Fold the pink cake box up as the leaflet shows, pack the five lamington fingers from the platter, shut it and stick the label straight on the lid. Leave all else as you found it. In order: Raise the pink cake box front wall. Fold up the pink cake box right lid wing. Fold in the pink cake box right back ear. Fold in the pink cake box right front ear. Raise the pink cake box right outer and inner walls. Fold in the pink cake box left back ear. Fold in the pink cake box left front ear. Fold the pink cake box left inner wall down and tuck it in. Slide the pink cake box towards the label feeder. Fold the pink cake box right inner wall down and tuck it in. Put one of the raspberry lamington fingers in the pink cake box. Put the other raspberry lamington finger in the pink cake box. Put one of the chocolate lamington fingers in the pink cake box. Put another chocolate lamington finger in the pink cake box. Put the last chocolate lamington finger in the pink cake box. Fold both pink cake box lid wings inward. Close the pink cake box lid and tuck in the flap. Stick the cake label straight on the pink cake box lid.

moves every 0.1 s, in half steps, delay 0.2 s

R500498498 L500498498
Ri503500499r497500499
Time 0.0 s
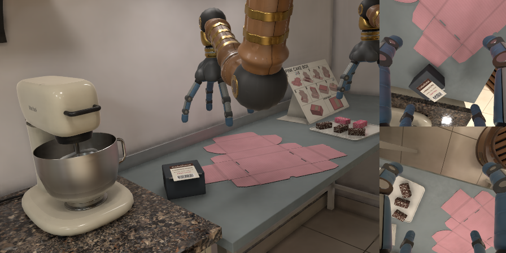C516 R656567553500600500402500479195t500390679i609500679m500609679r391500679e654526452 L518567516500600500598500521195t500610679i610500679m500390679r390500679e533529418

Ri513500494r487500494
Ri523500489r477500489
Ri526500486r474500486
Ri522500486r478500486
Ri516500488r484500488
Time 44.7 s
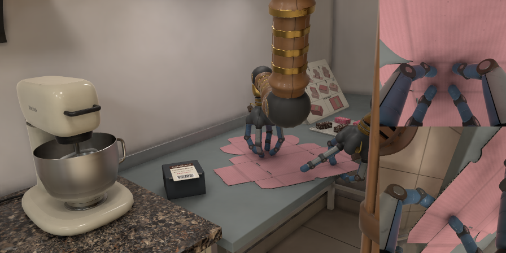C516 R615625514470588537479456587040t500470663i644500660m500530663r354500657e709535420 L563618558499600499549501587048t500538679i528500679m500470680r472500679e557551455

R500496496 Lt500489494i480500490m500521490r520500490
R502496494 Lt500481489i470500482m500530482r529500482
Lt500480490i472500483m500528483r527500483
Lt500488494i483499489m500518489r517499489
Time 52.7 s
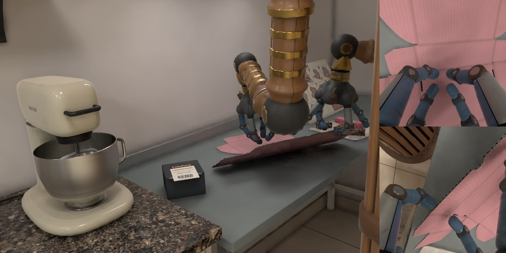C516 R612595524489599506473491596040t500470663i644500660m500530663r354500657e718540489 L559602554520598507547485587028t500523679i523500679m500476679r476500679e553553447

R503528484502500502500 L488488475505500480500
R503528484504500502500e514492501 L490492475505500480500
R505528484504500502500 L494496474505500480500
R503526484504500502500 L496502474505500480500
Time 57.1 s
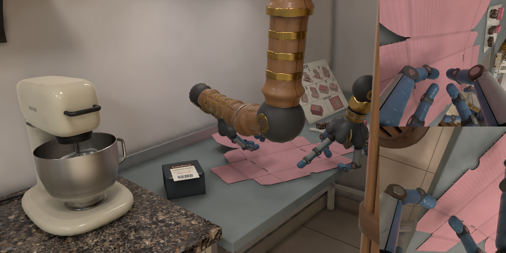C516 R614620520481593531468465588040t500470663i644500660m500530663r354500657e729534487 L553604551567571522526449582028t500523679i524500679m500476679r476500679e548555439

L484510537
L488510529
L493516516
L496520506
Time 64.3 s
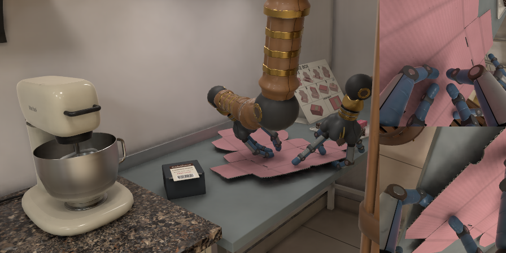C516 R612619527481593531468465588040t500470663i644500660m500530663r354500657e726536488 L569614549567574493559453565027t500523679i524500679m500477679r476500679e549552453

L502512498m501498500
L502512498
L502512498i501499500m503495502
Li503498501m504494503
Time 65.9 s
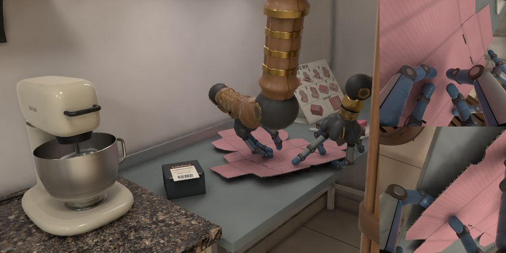C516 R612619527481593531468465588039t500472662i644500660m500530663r354500657e726536488 L570612548566575489563453561035t500523679i527498680m507469682r476500679e550552454

L527492480500530500500i498501499m494508497
L531494478500530500500
L531496478500528500500
L525496480500526500500
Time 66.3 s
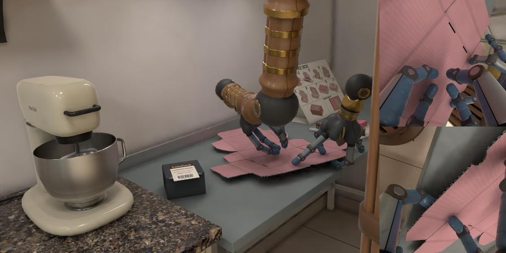C516 R612619527481593531468465588040t500471663i644500660m500530663r354500657e726536488 L576609544562575476574453547029t500523679i524500679m501475679r476500679e550551458

L521496485500524500500e485492519
L521498485500524500500e471492518
L517500485500524500500e467492518
L515504485500520498500e473494516
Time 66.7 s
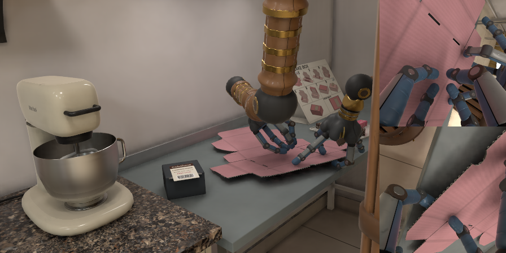C516 R612619527481593531468465588040t500471663i644500660m500530663r354500657e726535488 L581608540556575465582453532028t500523679i524500679m500476679r476500679e550550460

L509512489
L505516492
L504516494
L500516498
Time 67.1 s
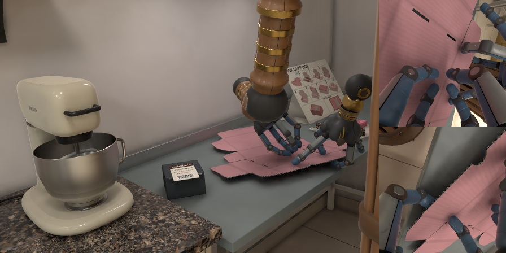C516 R612619527481593531468465588040t500471663i644500660m500530663r354500657e726535488 L584611537552575458585453522028t500523679i524500679m500476679r476500679e545549463

L498514500500500500500
L498512498
L500512496
L500512496m502498501
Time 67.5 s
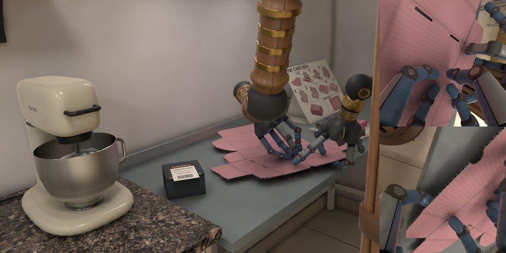C516 R612619527481593531468465588040t500470663i644500660m500530663r354500657e726535488 L584614537552574458585453522026t500523679i524500679m499478678r476500679e545549463

L500512496
L500512496i502498501m504496501
Rt500502498 L502512496
L502510494i504497502m506495502
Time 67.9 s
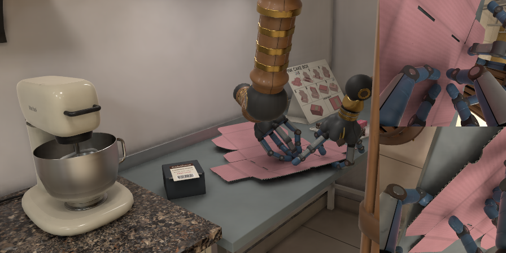C516 R612620527481593531468464588042t500469664i644500660m500530663r354500657e726535488 L584616537552574458585453522025t500523679i521502678m497479678r476500679e545549464

Rt500503497 Lm506494503
Li506496503m507493503
Rt500504497 Lm507493504
Rt500504496 Li507495504m508492504
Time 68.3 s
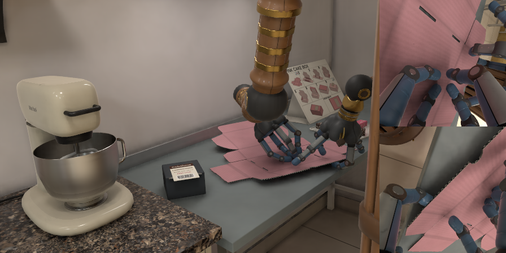C516 R612620527481593531468464588042t500468664i644500660m500530663r354500657e726535488 L584617538552575459585453522024t500523679i521502677m497479677r476500679e545549464

L500508494i508495504m508492504
R498492500498500498500t500504496 L500512496i508495504m508491504
R498486502496498498500t500504496e497500512 L500514496i508495504m508491504
R496482502494498498500 Li509494504m509490504
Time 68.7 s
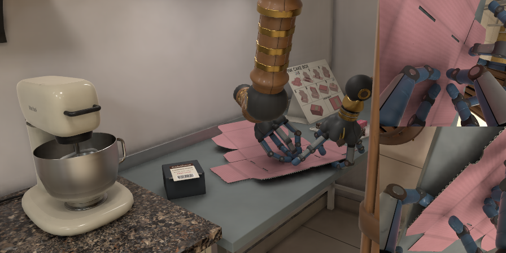C516 R612620527481593531468464588041t500469664i644500659m500530663r354500657e726535487 L584617537552574459585452522025t500523679i521502678m498479678r476500679e545549464

R496480504492500497500t500505496 Li510493504m510489504
R494478506492500497500 Li511493505m511489505
R494478506494500496500 Li512492505m511488505
R495480510494500496500 Lm512488505
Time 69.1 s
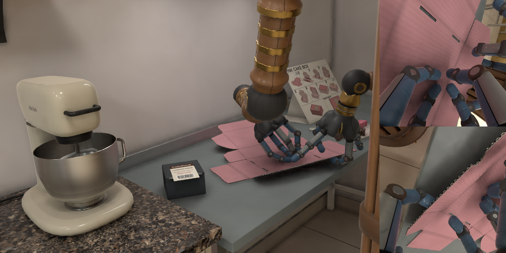C516 R611617528482595527467469589041t500470663i644500659m500530663r354500657e725536489 L584617538552574459585453522024t500523679i520502677m497479678r476500679e545549464

R495480512492500497500e487504513 L502512494i513492505m512487505
R493482512492500497500 Li514491505m513486505
R493484510494500498500 Lm513486505
R493486512496500498500 Li515491505m514485505
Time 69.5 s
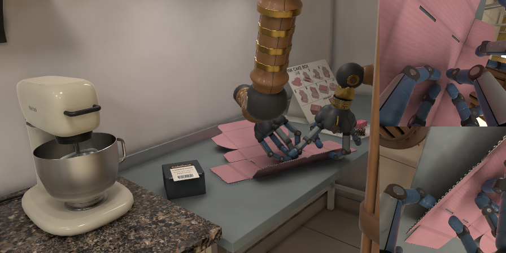C516 R610613530484596522466474591041t500470663i644500659m500530663r354500657e723537491 L584617538552575459585453522025t500523679i521502678m498479678r476500679e545548464

R493486512496498498500t500505496 Li515490506
R493488514496500498500 Li516490506m514484505
R495490512 Lm514484505
R495492510498500498500 Li516490506m515484505
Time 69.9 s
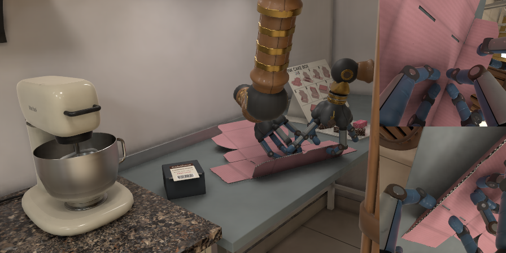C516 R609611533485597518465478591040t500470663i644500659m500530663r354500657e720538492 L584617537552575458585453522025t500523679i521501678m498479678r476500679e545548464

R494494506 Li517490506m515484505
R496496504 Lm515483505
Rt500504497 Li517490506
Li518489506m516483505
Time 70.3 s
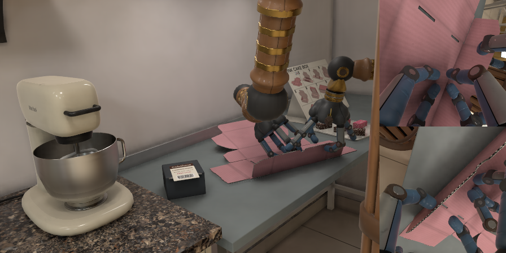C516 R608610535486598517465479591040t500470662i644500659m500530663r354500657e718539492 L584617537552575459585453522026t500523679i522501678m499478678r476500679e545548464

Rt500504498 Lm516482506
R502500496 L500514496
R505504488502500500500 L500512496i519489506
R509508481506502502500 L500510496
R509512479508502501500e522488499 L498506496i519490506m516482505
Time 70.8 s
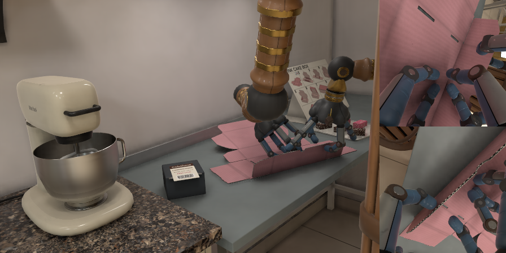C516 R609610534486597517465479591039t500471662i644500659m500530663r354500657e718539492 L585616537552574458585452522026t500523679i522500678m499477678r476500679e545548464

R509516477506500502500t500502499 L498500496m515482505
R507518480506500504500 L498490498
R505514482506500504500t500501500 L494484498500498500500i513494505m510485504
R503506488t500499500 L486482499500494502500i509495503m508489503
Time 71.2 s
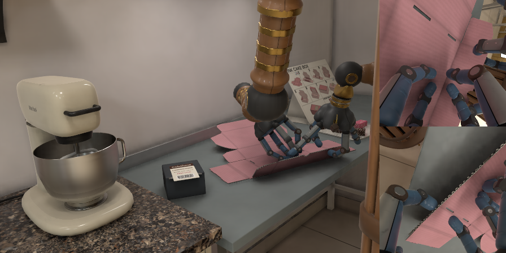C516 R611613530484596522466473590037t500473661i644500659m500530663r354500657e722537491 L584615537552575459585453522031t500523679i529496681m508473680r476500679e545548464

Rt500499501 L474482502502488504500i503496501m503494502
Rt500498501 L464478506504482506500i496503499m499499501
Rt500498501 L458476505505478508500i488508496m494505499
R500500498 L456484495505476508500i487510495m490512496
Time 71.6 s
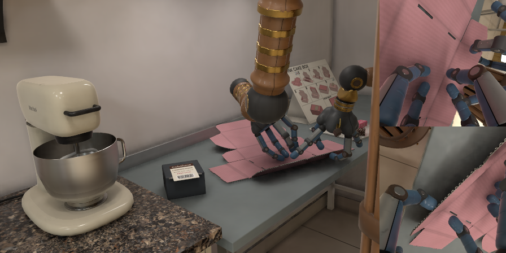C516 R611615529483595525467471590038t500472662i644500659m500530663r354500657e724536490 L580611539553576463585454527042t500523679i538489684m516462683r476500679e545549461

L453490489503476508500i490506496m488512496
L455496485503476510500m490509497
L455498485503474510500
L457500485501474510500
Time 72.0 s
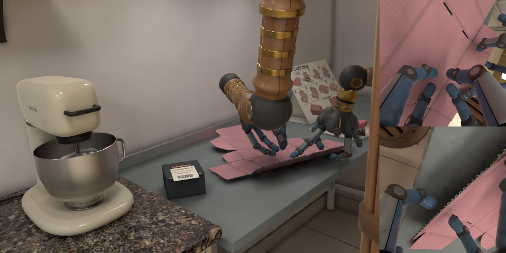C516 R611615529483595524467471590040t500471662i644500659m500530663r354500657e724536490 L571608538554581475581458541031t500523679i526499679m504473680r476500679e545552453

L459500485501476510500
L459498483503476510500
L459498483503474510500
L457498483501474510500
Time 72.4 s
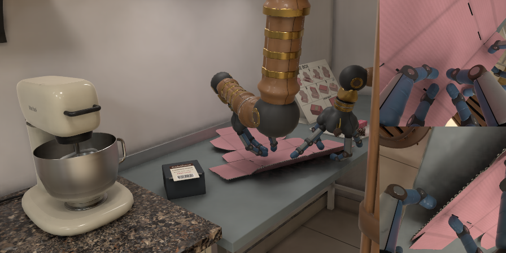C516 R611615529483596524467471590040t500471662i644500659m500530663r354500657e724536490 L561608536551585487574464556028t500523679i525500679m500476679r476500679e547553444

L455498483501476510500
L451500481503476510500
L447502479503474510500
L446504477501474510500
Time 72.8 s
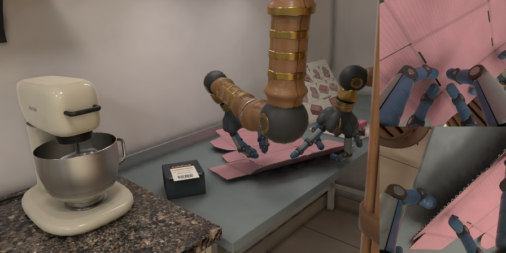C516 R611615529483596524467471590040t500471662i644500659m500530663r354500657e724536490 L551607533547588498564468569028t500523679i525500679m500476679r476500679e549555436

L442508478501476510500
L440514478501476508500
L444520475498478506500
L455518479498484506500
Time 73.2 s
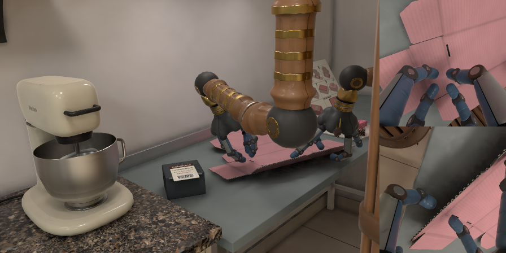C516 R611615529483595524467471590040t500471662i644500659m500530663r354500657e724536490 L539609529540591507552471580028t500523679i525500679m500476679r476500679e552555429

L469516486498490504500
L485518491
L496520496
L500518498
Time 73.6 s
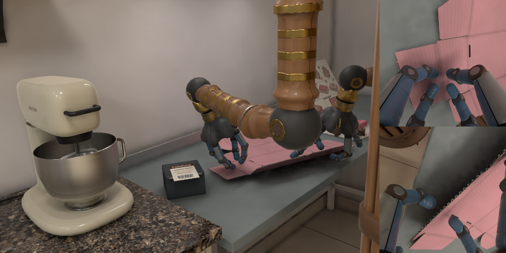C516 R611615529483596524467471590040t500471662i644500659m500530663r354500657e724536490 L530613525536593510543474586028t500523679i525500679m500476679r476500679e553555427

L500514498
L500512498
L500510498
L502512498
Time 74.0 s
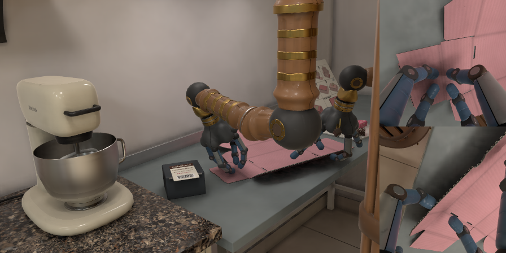C516 R611615529483595524467471590040t500470663i644500659m500530663r354500657e724536490 L529617525536593510543474586027t500523679i524500678m499477679r476500679e553555426

L502512498m502498501
Lm503497501
Li503498503m504497502
Li504497503m505496502
Li505497503m506495503
